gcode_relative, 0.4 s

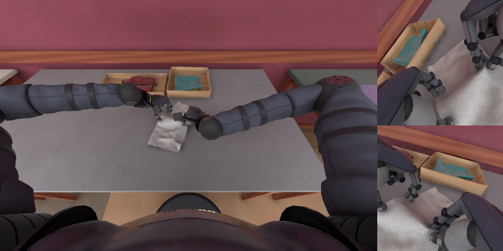R 477 17 42, 19 42 -89, 98 -10 16, 0, tips 16 35 125, 24 50 125, 6 50 125, -10 43 56, -22 42 51. L 519 119 41, 1 -1 -100, -82 58 -1, 43, tips 15 -18 124, 24 -76 125, 6 -76 125, -10 -40 66, -21 -39 60. Base. Head 0 54. Camera 123 0 505, 58 0 -81, 0 -100 0

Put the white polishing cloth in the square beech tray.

T2 G91 G1 X-0.8 Y-1.3 Z-22.7 A0.0 B0.0 C0.0 S43.7
